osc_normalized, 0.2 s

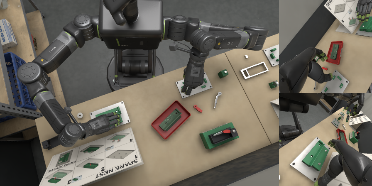R 502 -132 82, -1 0 -100, -47 88 0, 96, tips 15 -27 114, 21 121 115, 4 122 116, -13 122 112, -28 115 94. L 330 246 191, 0 0 -100, -100 7 0, 52, tips 15 -13 124, 23 -80 125, 6 -81 125, -10 -41 66, -21 -39 59. Base. Camera 574 45 1009, -23 0 -97, -1 100 0

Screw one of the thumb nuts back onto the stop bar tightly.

[0.023, -0.111, 0.034, 0.006, -0.007, 0.129, -1.00, 0.000, 0.000, 0.000, 0.000, 0.000, 0.000, 0.000, 0.000, 0.000, 0.000, 0.000, 0.000, 0.000, 0.000, 0.000, 0.000, 0.000, 0.000, 0.000, 0.000, 0.000, -0.07, 0.000, 0.000, 0.000, 0.000, 0.000, 0.000, 0.000, 0.000, 0.000, 0.000, 0.000, 0.000, 0.000, 0.000, 0.000, 0.000, 0.000, 0.000]
